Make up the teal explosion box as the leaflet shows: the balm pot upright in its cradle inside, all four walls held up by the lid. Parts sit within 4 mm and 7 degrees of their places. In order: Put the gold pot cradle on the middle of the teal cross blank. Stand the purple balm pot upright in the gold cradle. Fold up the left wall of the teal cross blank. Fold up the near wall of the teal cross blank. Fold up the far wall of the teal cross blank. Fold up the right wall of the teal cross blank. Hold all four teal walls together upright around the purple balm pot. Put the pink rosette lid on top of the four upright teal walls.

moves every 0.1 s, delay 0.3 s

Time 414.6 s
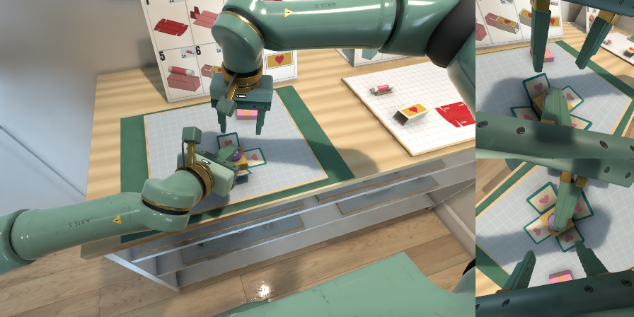C555 R506596340500600501402500521067e579536326 L499604332545541579587500450000e405581267

R518521492500536500500
R508527491500535499500 L500501500
R498529492500535499500
R492528493500531500500
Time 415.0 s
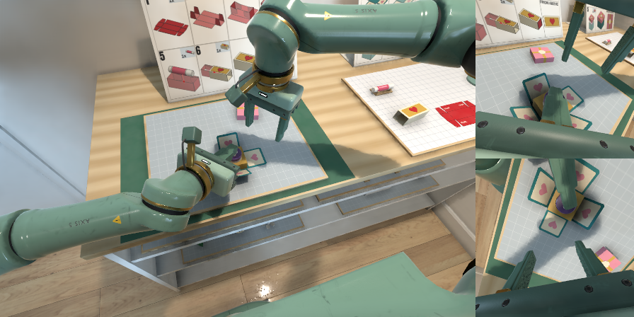C555 R518599339500600500427500569067e589542322 L499604332545541579587500450000e405581267

R490523495500522500500
R492517497500513500500
R496512499
R499507500
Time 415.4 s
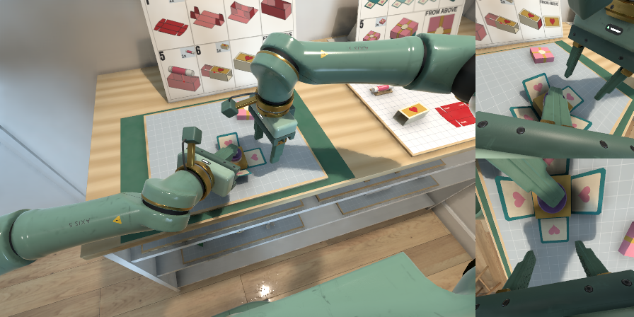C555 R517612335501600500467500594067e587551322 L499604332545541579587500450000e405581267

R500504500
hold
hold
R500503501500499500495
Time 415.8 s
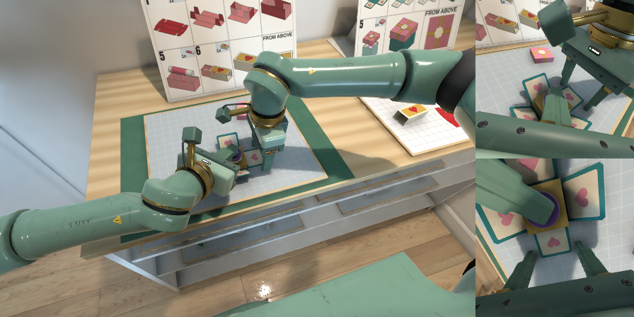C555 R516615335501600500475500597066e586553323 L499604332545541579587500450000e405581267

R500502501500499500492
hold
R500501501500500500492
hold
R500501500500499500494
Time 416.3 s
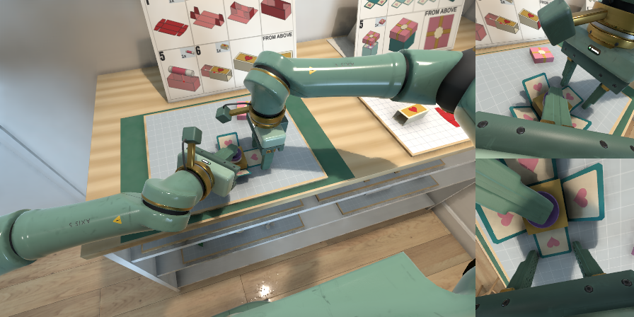C555 R516615335500600500474500597058e586553323 L499604332545541579587500450000e405581267

hold
hold
R500497500
R500493500
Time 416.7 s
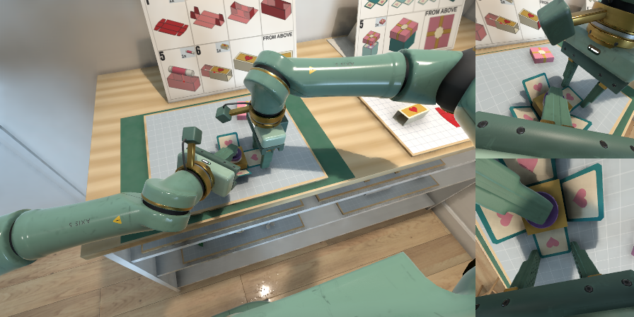C555 R516615335500600500474500597052e586553323 L499604332545541579587500450000e405581267

R498488500
R497487499
R495487498
R493487498
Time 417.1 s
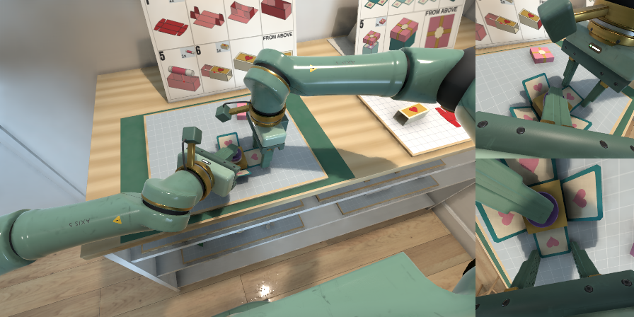C555 R515614335500600500474501596052e586551323 L499604332545541579587500450000e405581267

R491488497
R491489497
R489492496
R488493496
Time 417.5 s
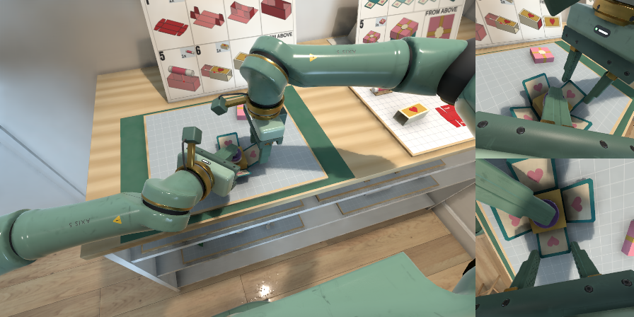C555 R513608335500600500473500596052e584549324 L499604332545541579587500450000e405581267

R488495496
R488497496
R489499496
R492500497
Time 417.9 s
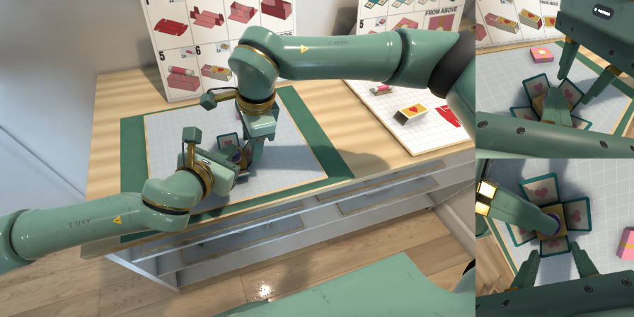C555 R509605333500600500474500596052e580547325 L499604332545541579587500450000e405581267

R496500498500500500500
hold
hold
L497497492501500499500
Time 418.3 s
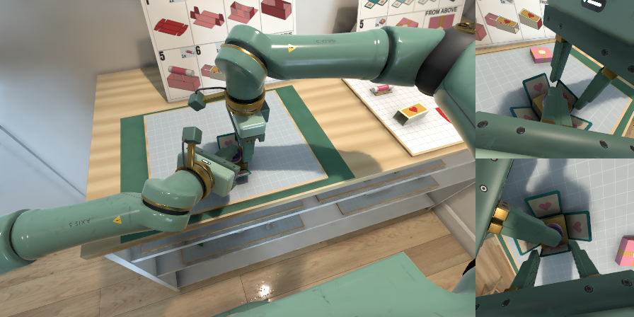C555 R504604332501600500474500596052e576547326 L499604332545541579587500450000e405581267

L492493483503501498526
L486492476
L482496472501500500540
L481501473500500500540
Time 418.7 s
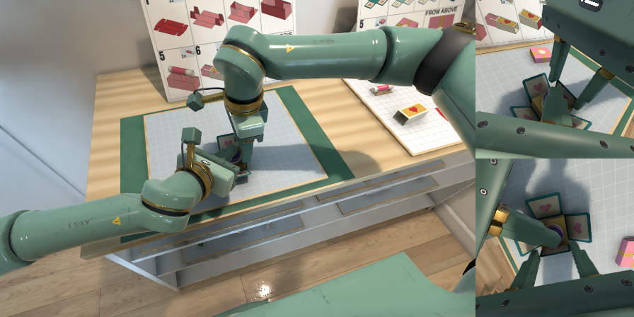C555 R504604332500600500474500596052e576547326 L498603330546539580587500450002e403582264

L483504478500500500540
L490503488500500500540
L497501496500500500516
hold
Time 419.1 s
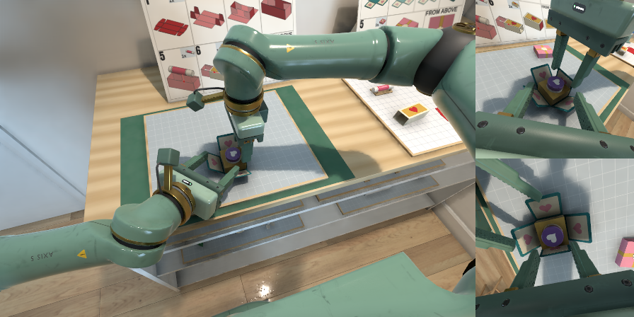C555 R504604332500600500474500596052e576547326 L490603319547538580586500450080e394582255

L501502500
L501510500
L502518502
L505518508
